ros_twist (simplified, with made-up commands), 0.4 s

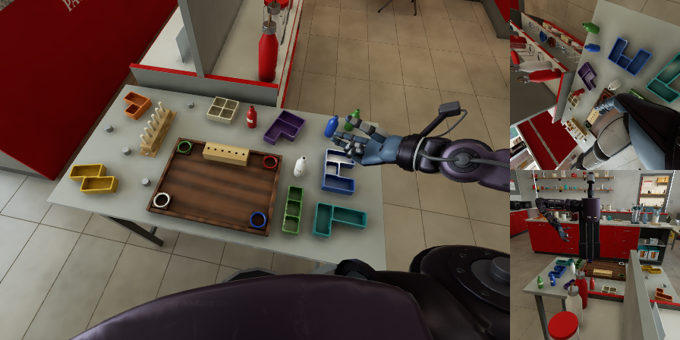R 390 -237 318, 60 80 7, 28 -13 -95, 81, tips 13 -11 103, 20 89 104, 5 89 105, -8 34 56, -18 32 50. Base. Camera 114 -13 700, 48 -7 -88, -15 -99 0

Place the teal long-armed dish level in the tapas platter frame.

twist: {linear: {x: 0.074, y: -0.046, z: -0.043}, angular: {x: 2.15, y: 1.36, z: -1.53}}
gripper: {position: 0.081}
thumb: {thumb_x: 0.000, thumb_y: 0.000, thumb_z: 0.000}
index: {index_x: 0.000, index_y: 0.000, index_z: 0.000}
middle: {middle_x: 0.000, middle_y: 0.000, middle_z: 0.000}
ring: {ring_x: 0.000, ring_y: 0.000, ring_z: 0.000}
little: {little_x: 0.000, little_y: 0.000, little_z: 0.000}
cmd_vel: {linear: {x: 0.000, y: 0.000}, angular: {z: 0.000}}
